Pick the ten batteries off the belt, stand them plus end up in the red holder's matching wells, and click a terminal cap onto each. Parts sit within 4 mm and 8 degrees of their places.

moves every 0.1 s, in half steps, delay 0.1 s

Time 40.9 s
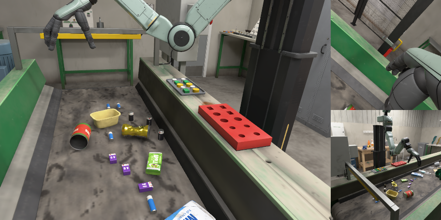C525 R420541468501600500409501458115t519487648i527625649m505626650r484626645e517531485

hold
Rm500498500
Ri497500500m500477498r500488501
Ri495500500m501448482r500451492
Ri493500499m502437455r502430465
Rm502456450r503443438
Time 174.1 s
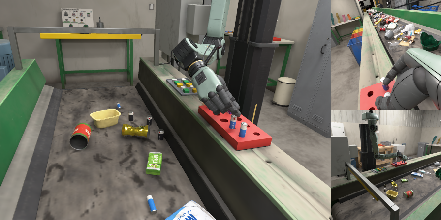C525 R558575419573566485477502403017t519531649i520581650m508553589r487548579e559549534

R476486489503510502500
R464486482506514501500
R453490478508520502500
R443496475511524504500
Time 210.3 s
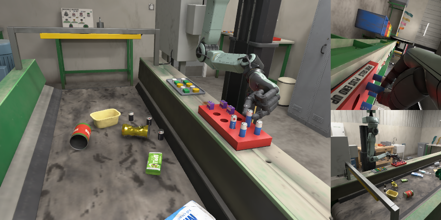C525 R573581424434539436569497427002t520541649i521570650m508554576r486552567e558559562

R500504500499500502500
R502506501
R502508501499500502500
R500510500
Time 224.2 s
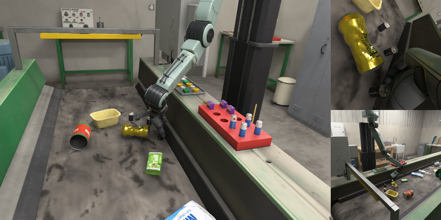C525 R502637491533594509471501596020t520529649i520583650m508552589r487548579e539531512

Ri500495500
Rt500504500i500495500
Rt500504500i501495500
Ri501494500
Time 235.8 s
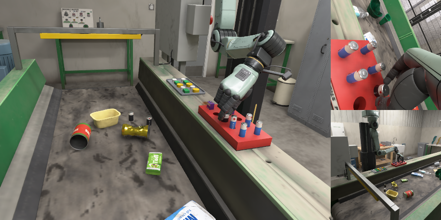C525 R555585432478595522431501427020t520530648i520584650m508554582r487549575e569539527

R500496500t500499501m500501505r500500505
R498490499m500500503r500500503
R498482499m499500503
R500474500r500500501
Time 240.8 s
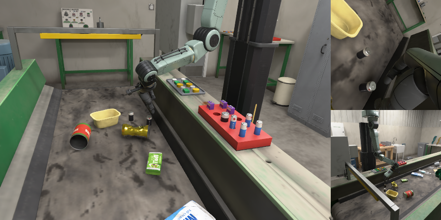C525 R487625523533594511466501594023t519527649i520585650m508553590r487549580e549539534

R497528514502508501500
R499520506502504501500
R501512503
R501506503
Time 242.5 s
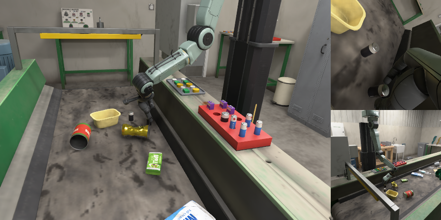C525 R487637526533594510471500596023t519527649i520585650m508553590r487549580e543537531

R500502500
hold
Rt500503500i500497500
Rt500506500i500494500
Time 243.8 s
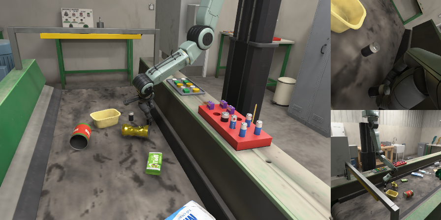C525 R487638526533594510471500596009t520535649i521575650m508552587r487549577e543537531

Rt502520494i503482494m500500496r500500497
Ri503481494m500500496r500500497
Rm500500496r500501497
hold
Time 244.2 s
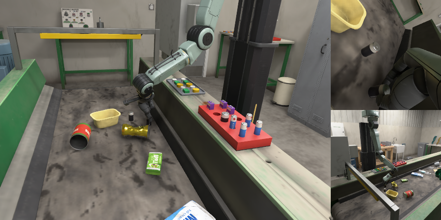C525 R487638526533594510471500596009t520536648i521575650m508552582r487549573e543537531

Rm500500496r500501497
R500498500
R500496500m500500497r500501497
R500492500
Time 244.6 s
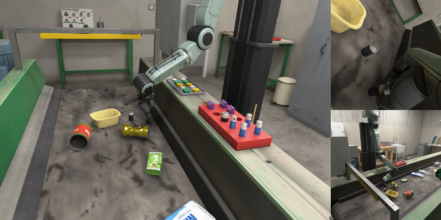C525 R487637526533594510471500596009t520536648i521575650m508553578r487550569e543537531

R500488500m500501498r500501498
R502486501
R502484501
R500480500
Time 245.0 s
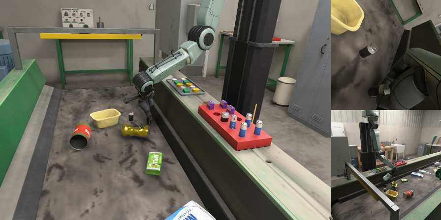C525 R487635526533594510471500596009t520536648i521575650m508553576r487551567e545538532

R498480499
R500490500
hold
hold
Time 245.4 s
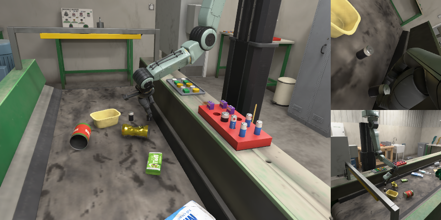C525 R487632526533594510471500596009t520536648i521575650m508554576r487551567e546538533

hold
R498492499
R499486497500498500500
R500476491500494500500
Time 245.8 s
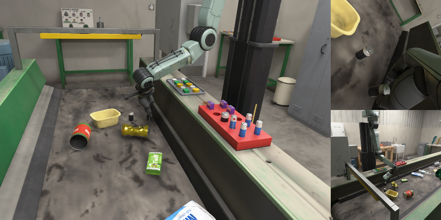C525 R487630526533594510470500596009t520536648i521575650m508554576r487551567e547538533

R503466483498490499500
R507460474499484497500
R513462468499478497500
R515466460499474497500
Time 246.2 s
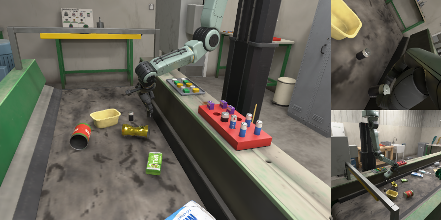C525 R488622521532594513459501591009t520536648i521575650m508554576r487551567e552539535

R518468455497472496500
R518470455497470496500
R518472455497470496500
R521472454496470495500
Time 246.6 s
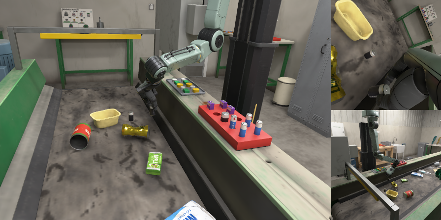C525 R493614510530593520437504577009t520536648i521575650m508554576r487551567e556540537

R523472455495470497500
R521472454495470497500
R523472455497470498500
R523470455496470500500
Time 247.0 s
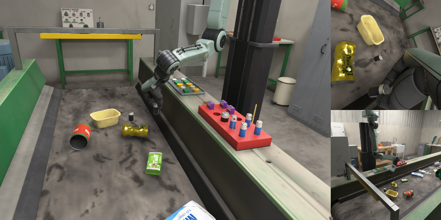C525 R497608501526594524422506562009t520536648i521575650m508554576r487551567e560540539

R522468453494470499500
R524468454495470497500
R524470454495470497500
R522470453494470499500
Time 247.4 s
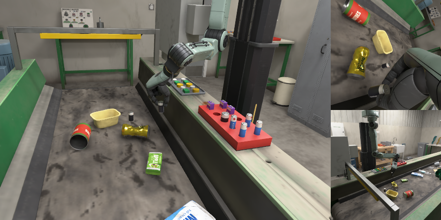C525 R503601489520594526408509539009t520536648i521575650m508554576r487551567e562540541

R525468452494470499500
R526466453496470500500
R527466456495470502500
R529466457493470501500
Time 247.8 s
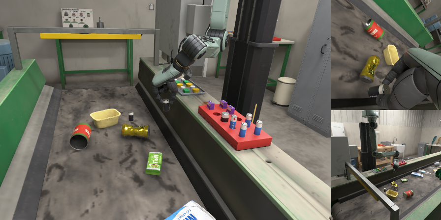C525 R509593479513596526402509516009t520536648i521575650m508554576r487551567e564540542

R528466458494470499500
R529466457496470500500
R530466455495470502500
R531468458495470502500
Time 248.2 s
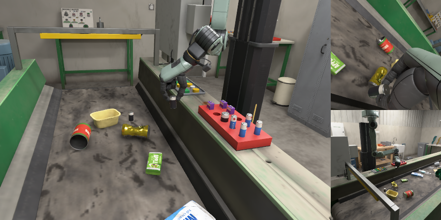C525 R514586470506596525400508494009t520536648i521575650m508554576r487551567e564540543

R533470461495470502500
R533468461495470502500
R533466461495470502500
R534468459495470502500
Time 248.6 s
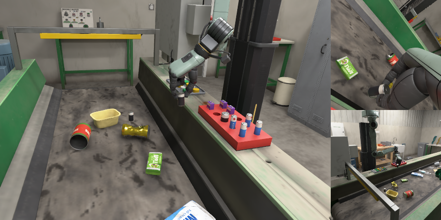C525 R521579461499597523405505471009t520536648i521575650m508554576r487551567e565540543

R538468461495470502500
R538470464496470503500
R541472468496470503500
R545474468497470501500
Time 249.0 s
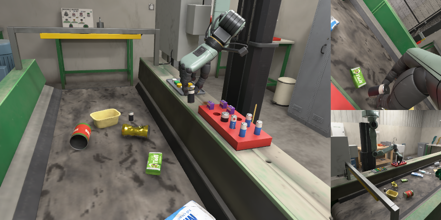C525 R530572453491598519414502449009t520536648i521575650m508554576r487551567e565540543

R547478469497470501500
R547482473497470501500
R546486480499470502500
R545490484499470502500
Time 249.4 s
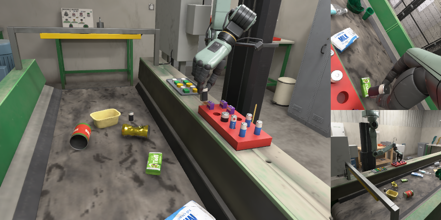C525 R540568447485598515428500430009t520536648i521575650m508554576r487551567e565540543

R545496489500472500500
R541504493502478501500
R532512495502482501500
R523520497500488500500
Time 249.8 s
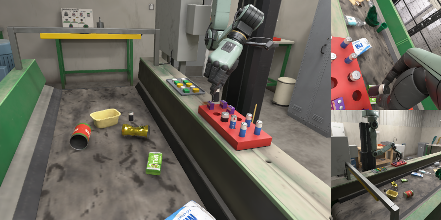C525 R549569444481597513443500418009t520536648i521575650m508554576r487551567e565541545

R513524498500494500500
R504526500501496498500
R500526500
R500524500
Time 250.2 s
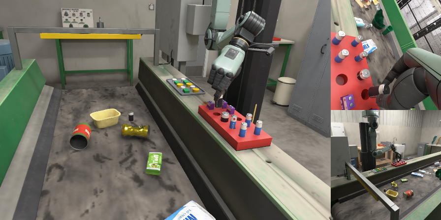C525 R550575444481597513445501416009t520536648i521575650m508554576r487551567e565540547

R501522498
R500516500
R499508502
R499504502
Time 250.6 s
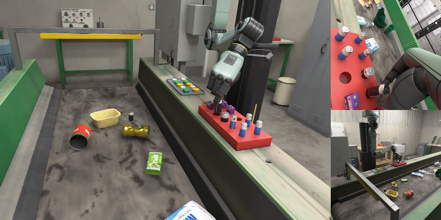C525 R550578444481597513445500416009t520536648i521575650m508554576r487551567e565540548

hold
hold
R502502501497500501500
R502506501496500500500
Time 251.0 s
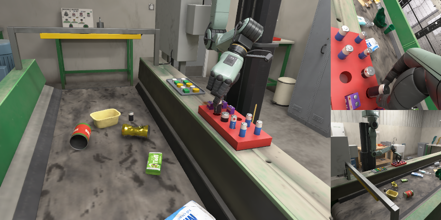C525 R551579444481597512445500416009t520536648i521575650m508554576r487551567e564540549

R501508503
R500506500
R500504500
R500502500
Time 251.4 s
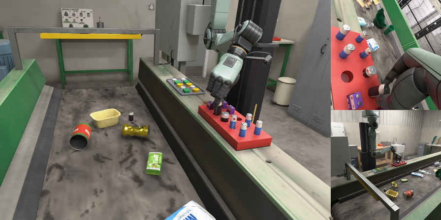C525 R551580444481598511445499416009t520536648i521575650m508554576r487551567e564540550

R497502501
hold
R499500502
R500502500502500501500
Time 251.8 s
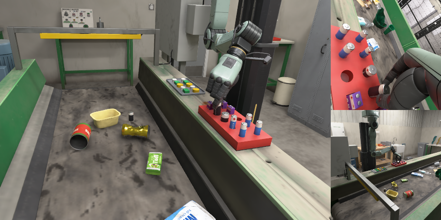C525 R550581445481598511445499416009t520536648i521575650m508554576r487551567e564540550

R501502498503500504500
R504502497503500506500
R505504498503500506500
R505506498503500506500
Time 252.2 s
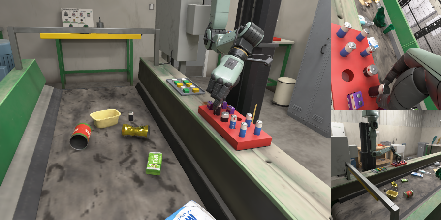C525 R551581444478597513445499416009t520536648i521575650m508554576r487551567e564540548

R504504497503500504500
hold
hold
hold
R500502500502500501500
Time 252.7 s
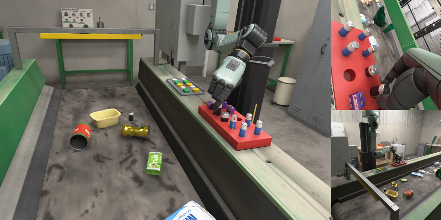C525 R551582444476596514445499416009t520536648i521575650m508554576r487551567e564540547

R502504501
R503508499502500501500
R503510499
R501508498
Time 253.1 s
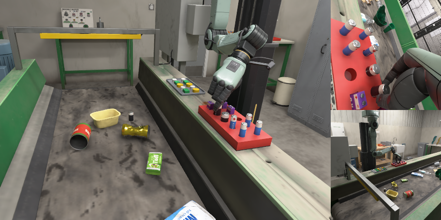C525 R551584444475596515445499416009t520536648i521575650m508554576r487551567e565540547

R500506500
R500506500
hold
R502502501
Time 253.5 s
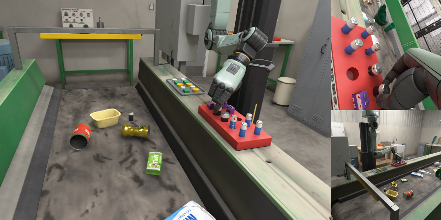C525 R551585444475596515445499416009t520536648i521575650m508554576r487551567e565540547

Rt501518495i503480493
hold
hold
R500500500501500503500t501509498i502490497
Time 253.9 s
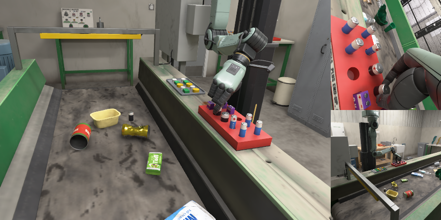C525 R551585444475596515445499416009t520536648i521575650m508554576r487551567e565540547

Rt501500500i500500501
R500500500500500500500t500499500i500501500
hold
Ri500500499
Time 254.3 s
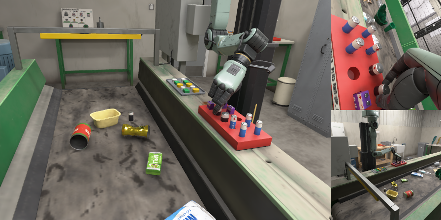C525 R551585444474595516445499416012t520534649i521577651m508554576r487551567e565540547

Rt500499500i500501500
Rt500495500i499505500m500500501r500500501
Rt500494500i499506500m500500502r500498506
Rt499496500m500499509r500497508
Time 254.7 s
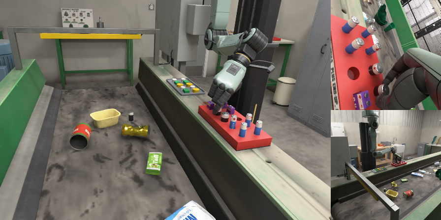C525 R551585444474595515445499416017t520531649i520580650m508553576r487551568e565540547

Rt500499500i500501500m500501508r500497508
Rt500501500m500500505r500499506
Rm500500503r500500504
R500498500m500500503
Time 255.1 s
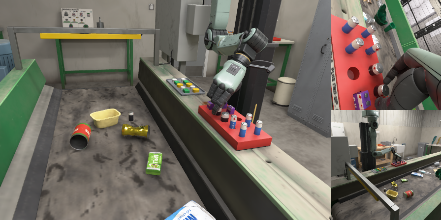C525 R551585444474595515445499416020t520529649i520583650m508553584r487548578e565540547

R500492500
R497486501m499500503r500500501
R499480502
R500476500m500500502
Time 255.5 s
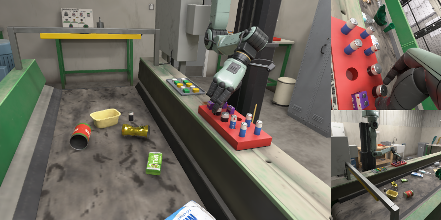C525 R551583444474595515445499416019t520530649i520583650m508553588r487548579e565540547

R501472498m500500501
R500478500m500500501
hold
hold
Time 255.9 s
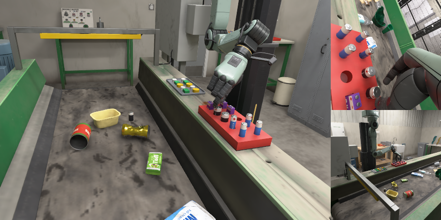C525 R551578444474595515445499416019t520530649i520583650m508553589r487548580e565541546

hold
hold
R497494501500502500500t500497500i500502500
R493488505500506500500
R482482508501510498500t500498500i499502500
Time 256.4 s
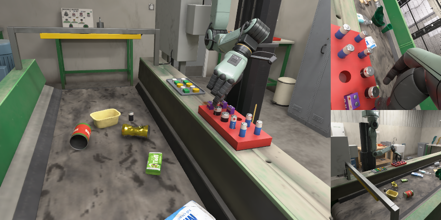C525 R550576445475595516443499418022t519527649i520584650m508553589r487548580e565541545

R470478513501514498500
R459480520501520498500
R453486527503526499500
R448494531503530499500
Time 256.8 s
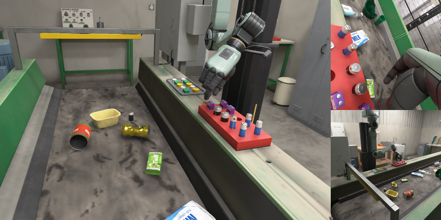C525 R542572449479596520432501427023t519527649i520585650m508553589r487548580e565541545

R446500532503532499500
R447506534505532498500
R447512534505532498500
R448518535504532500500
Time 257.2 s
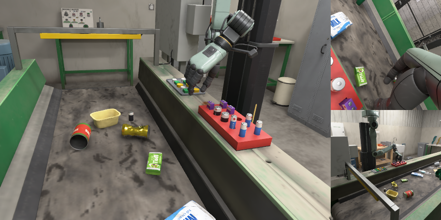C525 R530574457487595527416504446023t519527649i520585650m508553589r487548580e565540544

R450520536504532500500
R452522537504530500500
R453524540504530500500
R454528541504532500500
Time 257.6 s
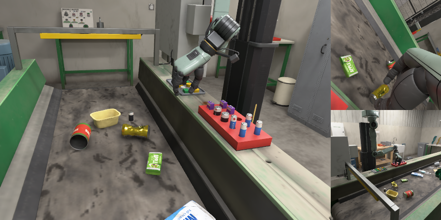C525 R520579466495595532405506468023t519527649i520585650m508553589r487548580e565540543

R454530541504532500500
R456532542504530500500
R458532543503530502500
R459532546503532502500
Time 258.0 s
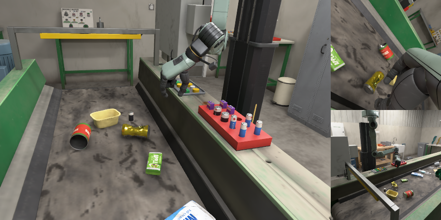C525 R510586475504594535401507492023t519527649i520585650m508553589r487548580e564540542

R459532546503532502500
R459534546503530502500
R459534546503530502500
R459534546503532502500
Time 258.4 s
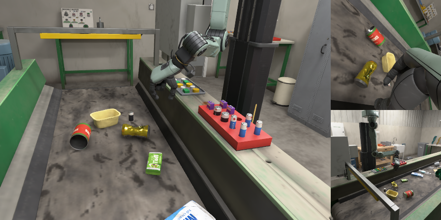C525 R501593485513593535402507517023t519527649i520585650m508553589r487548580e563540541

R456532546503532502500
R458532547503530504500
R459534548503530504500
R460534547503532504500
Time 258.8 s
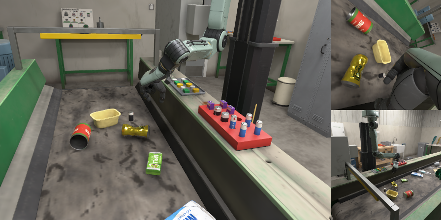C525 R492601496520592532409506541023t519527649i520585650m508553589r487548580e560540538

R460532547503532504500
R461532549503530504500
R460532551502530505500
R459532553502530505500
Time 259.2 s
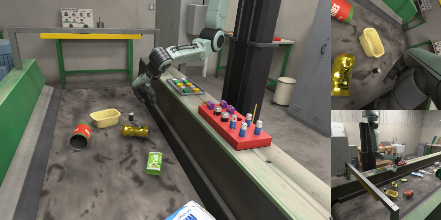C525 R483608507526592528422503562023t519527649i520585650m508553589r487548580e555540535

R461530554502530505500
R460530551500530504500
R461532549499530506500
R462530552499530506500
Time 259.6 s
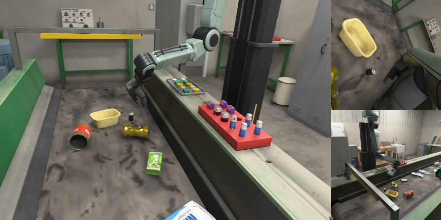C525 R475616518529593521439502579023t519527649i520585650m508553589r487548580e547538533

R463528555499530506500
R465528554499530506500
R466528552499528506500
R469528547499526506500
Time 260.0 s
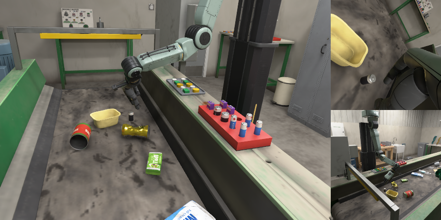C525 R466623531530595511462501592023t519527649i520585650m508553589r487548580e538536532

R477530537499520506500
R485530526500512504500
R491528516501508503500
R496520507501504503500
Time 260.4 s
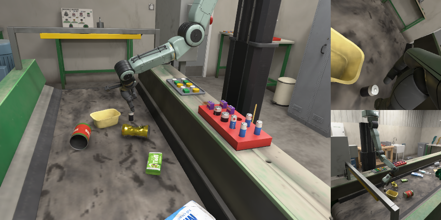C525 R463629536529595508471501596023t519527649i520585650m508553589r487548580e530534531

R498510503
hold
R502502501
hold
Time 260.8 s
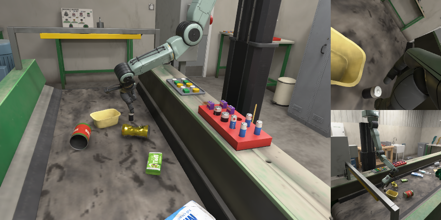C525 R463631537528596508471501596023t519527649i520585650m508553589r487548580e530533531

hold
R498504499
R498510499
R498516499
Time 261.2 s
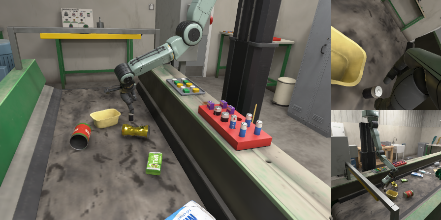C525 R463632537528596508471500596023t519527649i520585650m508553589r487548580e529533531

R500520500
R500518500
R500516500
R500512500
